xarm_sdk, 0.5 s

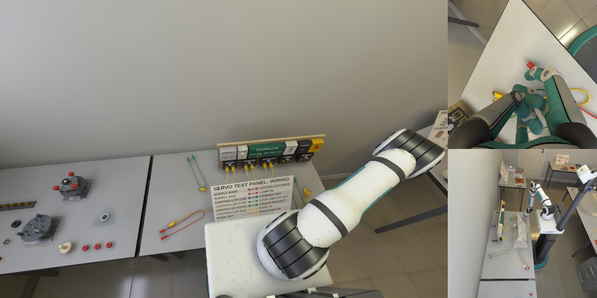R 234 -389 859, 15 -35 -93, 26 92 -30, 29, tips 0 32 87, 21 -8 146, -3 -10 125, -16 19 146, 18 6 102. Base. Camera 13 173 1858, 59 -9 -80, -14 -99 0
arm.set_servo_cartesian([234.1, -389.1, 859.2, -162.0, 13.4, 168.5])
arm.set_gripper_position(155)
arm.move_thumb(0.0, 32.5, 86.8)
arm.move_index(20.9, -8.4, 145.8)
arm.move_middle(-3.0, -9.7, 124.6)
arm.move_ring(-15.7, 18.9, 145.5)
arm.move_little(17.9, 5.6, 102.4)
base.move(0.0, 0.0, 0.0)

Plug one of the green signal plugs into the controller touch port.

arm.set_servo_cartesian([241.6, -384.7, 863.4, -162.2, 13.6, 171.0])
arm.set_gripper_position(169)
arm.move_thumb(0.0, 28.5, 99.8)
arm.move_index(19.8, -7.1, 146.1)
arm.move_middle(-13.0, -18.2, 106.5)
arm.move_ring(-12.1, 16.9, 146.3)
arm.move_little(20.5, 7.2, 90.5)
